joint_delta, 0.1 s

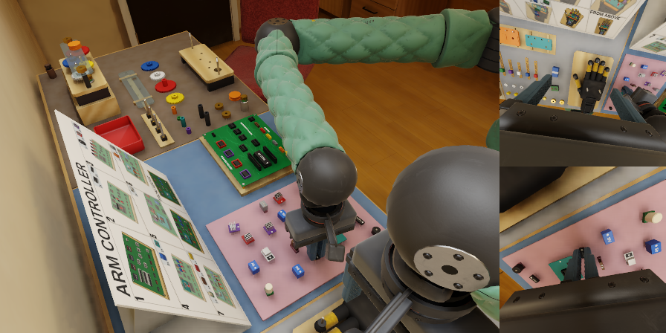R joints 90 37 -86 109 91 -94 -9, 725 -74 21, 0 0 -100, 99 -15 0, 8. L joints 104 37 -83 93 -78 104 -122, 806 149 233, 0 0 -100, 0 -100 0, 110. Torso joints 455. Camera 975 213 628, -29 -65 -71, -89 46 -6

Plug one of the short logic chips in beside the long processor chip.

R503499503499504496500492
